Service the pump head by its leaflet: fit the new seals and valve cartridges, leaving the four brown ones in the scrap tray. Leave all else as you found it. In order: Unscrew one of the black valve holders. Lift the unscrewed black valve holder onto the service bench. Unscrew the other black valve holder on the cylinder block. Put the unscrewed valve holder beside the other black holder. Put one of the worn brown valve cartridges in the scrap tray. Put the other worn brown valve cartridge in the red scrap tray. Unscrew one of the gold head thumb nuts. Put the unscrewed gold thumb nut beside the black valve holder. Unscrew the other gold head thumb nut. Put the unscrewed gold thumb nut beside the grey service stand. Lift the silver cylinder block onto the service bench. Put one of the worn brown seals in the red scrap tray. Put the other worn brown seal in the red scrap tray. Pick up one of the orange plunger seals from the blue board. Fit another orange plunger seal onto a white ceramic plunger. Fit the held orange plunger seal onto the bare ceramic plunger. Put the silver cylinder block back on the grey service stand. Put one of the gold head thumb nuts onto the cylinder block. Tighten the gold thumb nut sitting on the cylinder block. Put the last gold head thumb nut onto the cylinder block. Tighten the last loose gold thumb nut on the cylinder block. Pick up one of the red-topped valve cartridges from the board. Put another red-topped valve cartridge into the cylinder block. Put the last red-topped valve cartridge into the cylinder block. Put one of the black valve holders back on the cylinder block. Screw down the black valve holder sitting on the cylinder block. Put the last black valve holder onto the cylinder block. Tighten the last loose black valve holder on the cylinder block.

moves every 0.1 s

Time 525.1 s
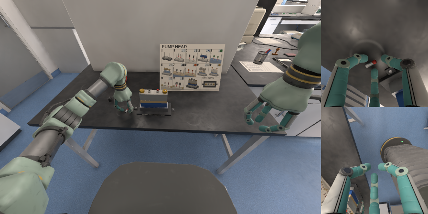C545 R576574305500600500432500427021t500482647i516510646m484509647e634536271 L450625369499600500521500598037t500526646i523487646m477487647e411585314 E503545

L500502499
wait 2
Lt500501501i500500501m499499501
Lm498499501
Li499500501
Lt500497502i498502501m502502501
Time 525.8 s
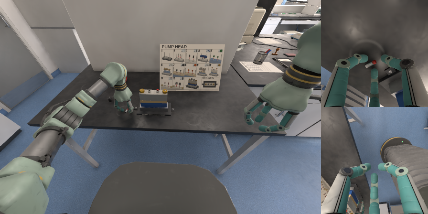C545 R576574305500600500432501427021t500482647i516510646m484509647e634536271 L450625370499600500521500598036t500526647i523487647m477487647e411585314 E503545

Lt500497501
hold
hold
Li499501500
Lt500499500
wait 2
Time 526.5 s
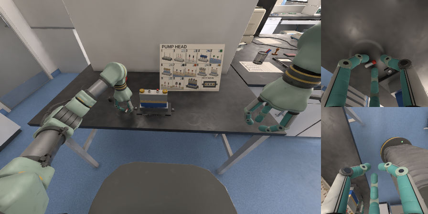C545 R576574305500600500432501427021t500482647i516510646m484509647e634536271 L450625370499600501521499598032t500524648i521489648m479488647e411585314 E503545

hold
hold
L500501499
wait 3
Lt500496501i497501501m503501501
hold
